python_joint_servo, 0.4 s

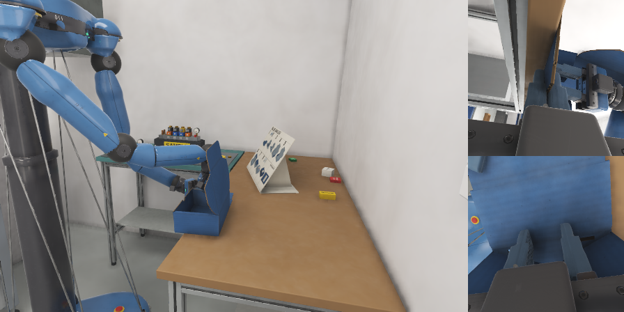R joints -35 34 54 10 -79 -52, 530 152 22, 2 23 -97, 100 -7 0, 36. L joints 39 2 54 97 -80 -35, 480 258 1, 78 -62 0, 0 1 100, 6. Torso joints 758. Base. Camera 706 -944 507, -8 96 -25, 100 9 3
right.servo_j([-0.618, 0.587, 0.939, 0.177, -1.379, -0.903])
right.gripper.move(0.036)
left.servo_j([0.676, 0.032, 0.938, 1.699, -1.389, -0.605])
left.gripper.move(0.006)
torso.move(0.758)
base.move(0.000, 0.000, 0.000)

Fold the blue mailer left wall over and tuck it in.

right.servo_j([-0.589, 0.541, 0.997, 0.196, -1.392, -0.932])
left.servo_j([0.676, 0.033, 0.935, 1.698, -1.388, -0.605])
left.gripper.move(0.000)
